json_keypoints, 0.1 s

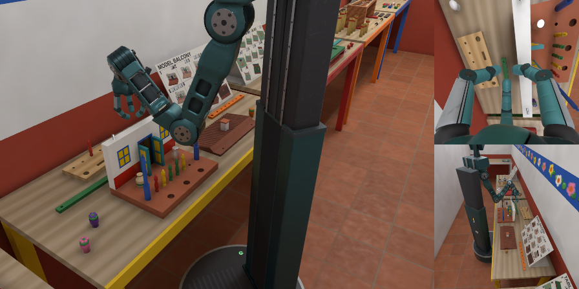R 309 -293 232, -8 -16 -98, 4 99 -16, 24, tips 0 -20 152, 17 10 152, -18 10 153. Base. Camera 424 821 774, -30 -79 -53, -94 35 0
{"arm": {"points": [318.2, -273.8, 350.2, 308.3, -314.9, 235.8, 309.8, -271.5, 228.5], "thumb": [0.0, -20.2, 152.3], "index": [17.5, 10.1, 152.3], "middle": [-17.8, 10.3, 152.7]}, "base": [0.0, 0.0, 0.000]}

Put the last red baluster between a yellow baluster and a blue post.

{"arm": {"points": [350.0, -296.1, 334.3, 339.6, -337.0, 219.8, 337.8, -293.6, 213.0], "thumb": [0.0, -20.7, 153.1], "index": [17.4, 9.9, 153.1], "middle": [-18.0, 10.3, 152.7]}}
